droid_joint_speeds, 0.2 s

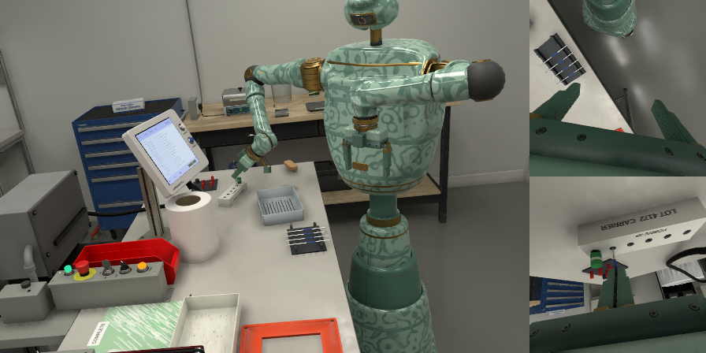R joints 83 95 -142 128 32 -93 168, 207 -550 84, 26 -67 -70, 93 37 -1, 2. L joints 106 40 -102 130 -113 96 -121, 321 134 273, 0 0 -100, 0 100 0, 110. Torso joints 486. Base. Camera 1387 790 769, -66 -66 -37, -67 73 -11

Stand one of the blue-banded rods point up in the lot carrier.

[-0.04, -0.11, -0.05, -0.07, -0.01, 0.01, 0.12, 1.00, 0.00, 0.00, 0.00, 0.00, 0.00, 0.00, 0.00, 0.00, 0.000, 0.000, 0.000, 0.00]
